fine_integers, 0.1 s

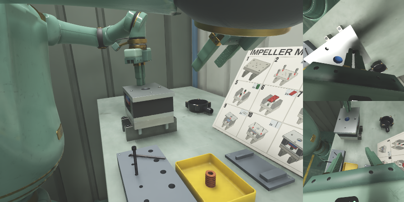R 511 -117 248, -23 67 -71, 95 32 -1, 70. L 417 179 170, 0 0 -100, 71 70 0, 9. Base. Camera 265 -479 287, 26 92 -27, 95 -29 -7
51084,-11729,24779,-14239,-19779,-5844,6985,41733,17881,17027,12067,29001,30,863,0,0,0

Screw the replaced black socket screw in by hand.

51021,-11715,24822,-14229,-19805,-5853,6985,41689,17878,16978,18171,25623,23,0,6,24,4
